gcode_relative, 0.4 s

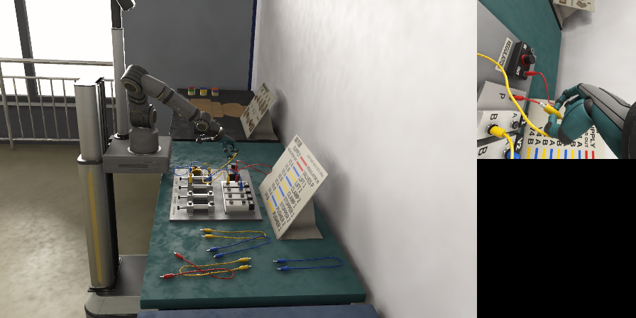R 462 -150 163, 40 -37 -84, 69 72 0, 1, tips 16 28 90, 17 47 91, 6 38 53. Base. Camera 295 -1745 832, 11 92 -39, 99 -9 6

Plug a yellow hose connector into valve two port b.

G91 G1 X-4.7 Y-39.7 Z-13.5 A-5.4 B-6.6 C14.7 S0.4
M100 (thumb) -1.7 2.1 -0.9
M100 (index) 0.0 -2.0 -1.2
